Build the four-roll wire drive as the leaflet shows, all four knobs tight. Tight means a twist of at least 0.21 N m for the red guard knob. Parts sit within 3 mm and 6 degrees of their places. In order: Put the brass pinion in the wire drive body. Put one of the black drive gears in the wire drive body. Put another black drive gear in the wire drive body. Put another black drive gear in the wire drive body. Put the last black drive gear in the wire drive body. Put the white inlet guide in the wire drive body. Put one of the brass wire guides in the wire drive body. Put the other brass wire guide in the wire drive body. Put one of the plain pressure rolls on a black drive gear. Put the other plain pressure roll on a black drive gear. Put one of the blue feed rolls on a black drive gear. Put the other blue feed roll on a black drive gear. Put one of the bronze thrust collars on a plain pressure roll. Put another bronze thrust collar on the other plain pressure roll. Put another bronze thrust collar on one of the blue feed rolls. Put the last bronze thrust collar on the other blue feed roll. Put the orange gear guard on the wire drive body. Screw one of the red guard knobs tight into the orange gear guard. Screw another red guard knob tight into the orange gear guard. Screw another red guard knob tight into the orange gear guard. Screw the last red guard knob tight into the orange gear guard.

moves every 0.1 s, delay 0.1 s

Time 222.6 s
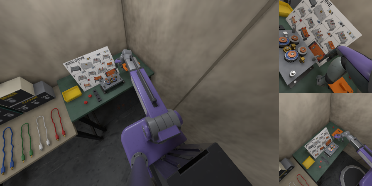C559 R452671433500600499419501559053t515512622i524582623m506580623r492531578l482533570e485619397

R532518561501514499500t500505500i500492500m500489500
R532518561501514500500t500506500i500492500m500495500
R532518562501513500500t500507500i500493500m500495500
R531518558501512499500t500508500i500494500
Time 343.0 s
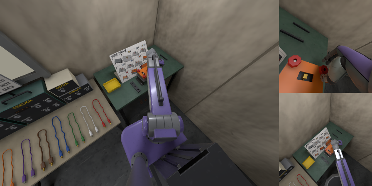C559 R548672437500600500591500542037t511516623i523567622m506568622r492529564l483531556e525620397

R511500513500480500500t509509499
R513500507501480500500t504511498
R513499501501480500500t499511498
R511499495501480501500t497508499
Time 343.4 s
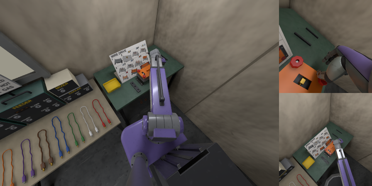C559 R552672440500600500577500564027t524525622i523567622m506568622r492529564l483531556e532620394

R508499491500479500500t492505499
R503500487500479500500t493501500
R496500486500479500500t491496501
R490501487501479501500t492493502
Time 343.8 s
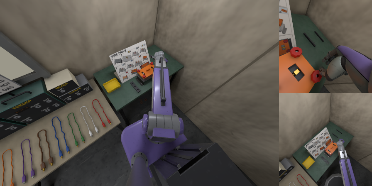C559 R553671437500600499556500583015t517537619i523567622m506568622r492529564l483531556e538620387

R485501491501480501500t493489503
R481501495500480500500t497486504
R480500501500480500500t501485503
R480500506500479501500t507488503
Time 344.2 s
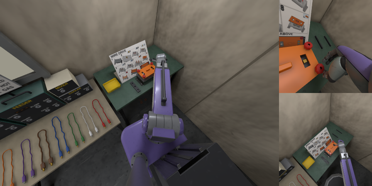C559 R547672435501600500532500595028t503525621i523567622m506568622r492529564l483531556e538620383

R483500511500480501500t511495502
R488500515500479501500t512502501
R495500517500480501500t510509500
R501500516501480501500t506513499
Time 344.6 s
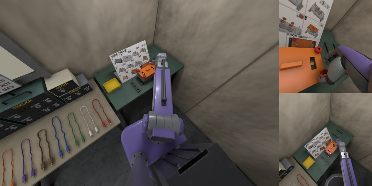C559 R543672440500600499505501600040t517513624i523567622m506568622r492529564l483531556e541620387

R506500512501480501500t501516498
R510500507501479500500t497515497
R513500501500479500500t495510498
R513500494500479500500t493503499
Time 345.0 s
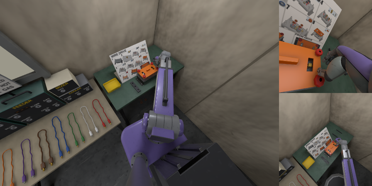C559 R545672442500600500478500598019t522533620i523567622m506568622r492529564l483531556e550620391

R510500488500479501500t491498500
R506500484500479501500t490494501
R499500482500479501500t492490502
R493500480500479500500t496488503
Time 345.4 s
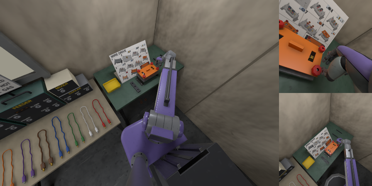C559 R547672438500600500452500588017t510536619i523567622m506568622r492529564l483531556e557620390

R487501483499479500500t500488503
R482500486499480500500t505490503
R479500493499480501500t508495502
R478499499500480501500t510501501
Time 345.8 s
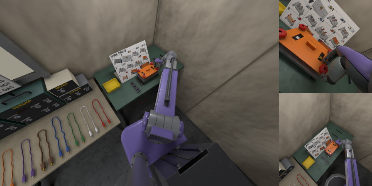C559 R541672433500600500430500572036t507517623i523567622m506568622r492529564l483531556e556620391

R481500506500479501500t509507500
R486500511500479501500t506512499
R493500515499479500500t502514498
R499500516500479500500t497514498
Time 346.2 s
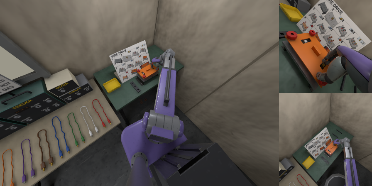C559 R536672435500600500414500550032t524521623i523567622m506568622r492529564l483531556e556620400

R507500516500480500500t494511498
R514500512500481501500t493505498
R519499504499484501500t495498500m500501500r500500503l500500502
R521499494500487500500t497494501i500501501r500501506
